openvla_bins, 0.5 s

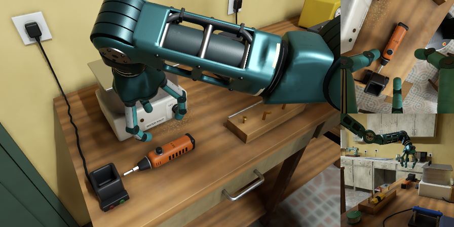R -28 11 482, 27 64 72, 51 54 -68, 72, tips 0 -44 152, 38 22 152, -38 22 152. Camera 474, -7 -76 -65

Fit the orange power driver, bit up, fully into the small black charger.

130 146 143 128 128 128 124 128 128 128 128 128 128 128 128 128
